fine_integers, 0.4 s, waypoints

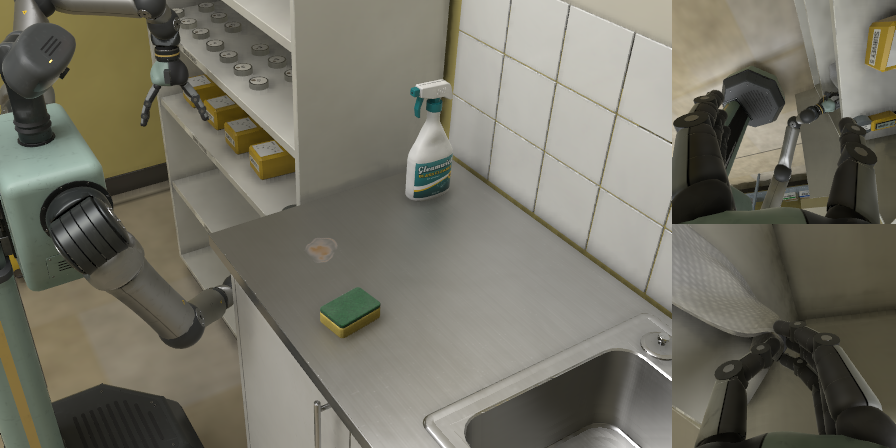R 649 18 491, 91 -3 -41, 39 -24 89, 5, tips 0 -13 146, 23 -2 145, 0 9 149, -23 0 145. L 428 323 941, -5 -13 -99, 90 -43 1, 126, tips 0 76 145, 23 -74 147, 0 -74 147, -23 -74 147. Camera -122 -1430 1875, 41 71 -58, 86 -50 0
64931,1771,49106,17278,13325,10894,472,0,-1306,14555,2303,-233,14506,0,937,14856,-2303,-17,14530,42771,32334,94087,25865,16323,-1751,12610,0,7573,14487,2303,-7404,14656,0,-7404,14656,-2303,-7404,14655

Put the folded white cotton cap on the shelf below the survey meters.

65192,2672,50990,13147,15005,8454,0,0,1,13994,2303,-491,14386,0,-243,14377,-2303,-246,14430,42768,32353,94078,25869,16327,-1747,12610,0,7573,14487,2303,-7404,14655,0,-7404,14655,-2303,-7404,14655
